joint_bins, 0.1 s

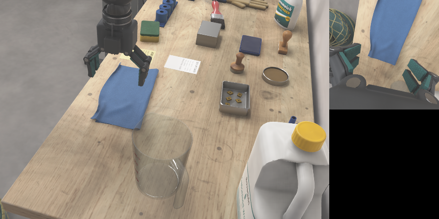R joints 151 -12 -32 106 -152 57 90, 669 -401 115, -1 -1 -100, 76 -65 0, 112. Torso joints 496. Camera 392 -1044 646, 41 62 -67, 87 -49 7

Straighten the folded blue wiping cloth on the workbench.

done
